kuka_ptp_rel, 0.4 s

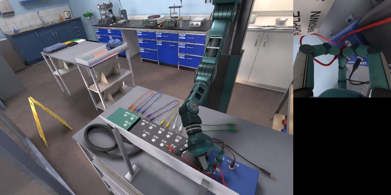R joints -5 43 45 55 -40 152, 697 199 905, 14 60 -78, -92 -20 -32, 9, tips 0 -15 137, 9 5 135, -12 7 137. Torso joints 696. Base. Camera 1043 224 1503, -59 -54 -60, -59 79 -12

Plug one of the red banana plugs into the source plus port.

PTP_REL {A1 -2.33, A2 1.62, A3 2.19, A4 -14.97, A5 -3.30, A6 8.43}
GRIP(0.0)
